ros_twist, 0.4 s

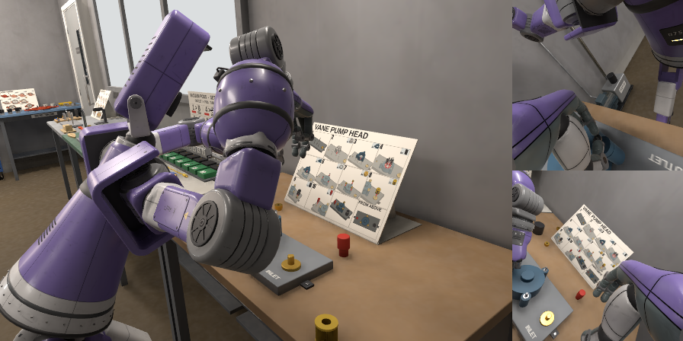R 332 -300 322, 0 0 -100, 91 42 0, 52, tips 15 13 124, 23 80 125, 6 81 125, -10 40 66. L 313 -29 95, -1 -2 -100, 50 87 -3, 3, tips 18 -33 106, 18 -59 108, 7 -43 66, -10 -41 58. Base. Camera -54 -909 517, 43 85 -30, 88 -47 -7

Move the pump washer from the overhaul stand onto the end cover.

right_twist: {linear: {x: 0.000, y: 0.000, z: 0.000}, angular: {x: 0.00, y: 0.00, z: 0.00}}
right_gripper: {position: 0.053}
right_thumb: {thumb_x: 0.000, thumb_y: 0.000, thumb_z: 0.000}
right_index: {index_x: 0.000, index_y: 0.000, index_z: 0.000}
right_middle: {middle_x: 0.000, middle_y: 0.000, middle_z: 0.000}
right_ring: {ring_x: 0.000, ring_y: 0.000, ring_z: 0.000}
left_twist: {linear: {x: 0.005, y: -0.003, z: -0.001}, angular: {x: 0.00, y: 0.00, z: 0.00}}
left_gripper: {position: 0.000}
left_thumb: {thumb_x: 0.000, thumb_y: 0.000, thumb_z: 0.000}
left_index: {index_x: 0.002, index_y: 0.002, index_z: -0.003}
left_middle: {middle_x: 0.000, middle_y: -0.002, middle_z: -0.002}
left_ring: {ring_x: 0.000, ring_y: -0.002, ring_z: -0.002}
cmd_vel: {linear: {x: 0.000, y: 0.000}, angular: {z: 0.000}}
